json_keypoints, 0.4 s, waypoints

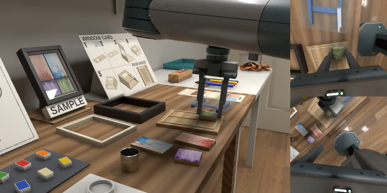R 273 -2 232, 0 0 -100, -76 -65 0, 128. L 457 -91 33, 5 6 -100, -99 -10 -6, 53. Base. Camera 243 695 297, 48 -84 -26, -87 -49 -1
{"right": {"points": [273.6, -2.0, 351.7, 329.3, 46.0, 231.4, 217.3, -50.8, 232.0]}, "left": {"points": [450.4, -99.0, 152.2, 420.3, -95.2, 30.5, 492.7, -87.6, 34.7]}, "base": [0.0, 0.0, 0.000]}

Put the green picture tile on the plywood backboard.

{"right": {"points": [273.7, -1.5, 352.0, 329.4, 46.3, 231.6, 217.4, -50.5, 232.4]}, "left": {"points": [457.7, -90.1, 149.4, 425.3, -93.2, 29.2, 491.3, -86.2, 29.5]}, "base": [0.2, -0.2, 0.000]}
